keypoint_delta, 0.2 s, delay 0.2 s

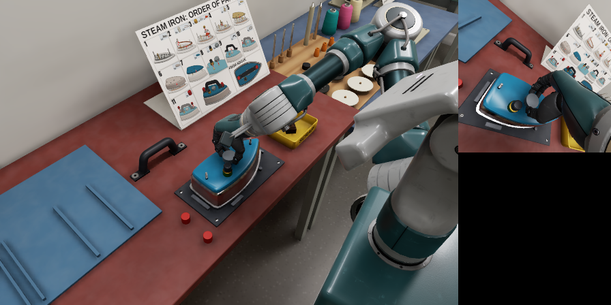R 1 610 572, 0 100 0, -67 0 74, 25, tips 15 25 124, 24 65 126, 6 65 124, -10 43 56, -22 42 51. Base. Camera 707, 0 72 69, 100 0 0

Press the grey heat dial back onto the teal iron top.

R500503500489499511509499489t502523493i498488496m499491497r500500500l500500500
